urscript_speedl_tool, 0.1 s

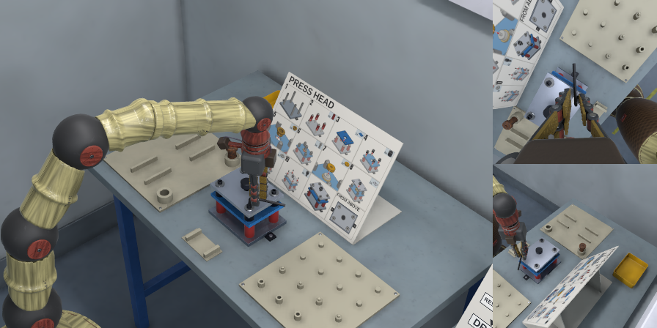R 11 1322 1415, 1 100 10, -26 10 -96, 17. Base. Camera 1470, -1 65 76, 100 1 0

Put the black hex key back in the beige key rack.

speedl(in_tool([0.029, 0.011, 0.001, 0.98, -0.17, 0.05]), a=5)
rq_move(222)
set_base([0.000, 0.000, 0.00])
